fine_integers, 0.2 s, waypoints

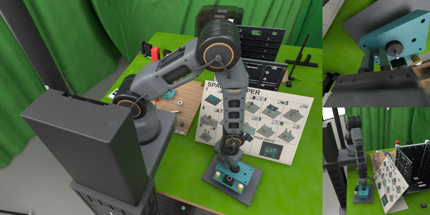R 115 -330 76, 0 0 -100, -47 -88 0, 18. Base. Camera -363 -300 851, 63 31 -71, 37 -93 -7
11546,-32977,7614,30431,-7683,-17,1775,0,0,0

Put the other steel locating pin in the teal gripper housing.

11828,-32866,15197,30408,-7820,-28,2575,42,-2,3
